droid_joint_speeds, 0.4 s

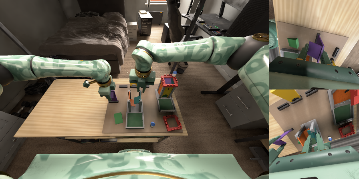R joints 99 19 -98 103 -120 98 62, 423 -35 200, 0 0 -100, -15 -99 0, 17. L joints 94 37 -106 110 107 -89 11, 432 148 129, 3 1 -100, 100 0 3, 37. Torso joints 358. Base. Head 0 53. Camera 133 0 587, 60 0 -80, 0 -100 0

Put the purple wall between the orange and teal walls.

[-0.04, -0.14, 0.12, -0.71, -0.02, 0.18, 0.78, 0.81, 0.20, -0.03, 0.05, 0.02, 0.26, -0.13, 0.04, 0.76, 0.000, 0.000, 0.000, 0.000, 0.00, 0.00]
